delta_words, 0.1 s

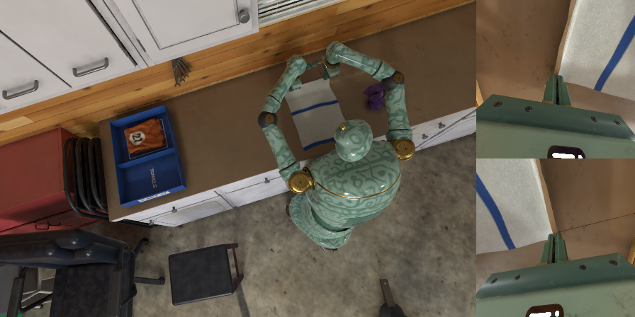R 345 1178 844, -2 100 8, -28 -8 96, 2. L 157 1182 788, -3 100 7, 28 8 -96, 2. Base. Camera 1246, -10 94 32, 99 11 0

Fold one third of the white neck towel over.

R right 9 up 14 near 27 tipaway 3 tipleft 1 close 2 L right 7 up 14 near 28 tipaway 3 tipleft 1 close 2 B500500500
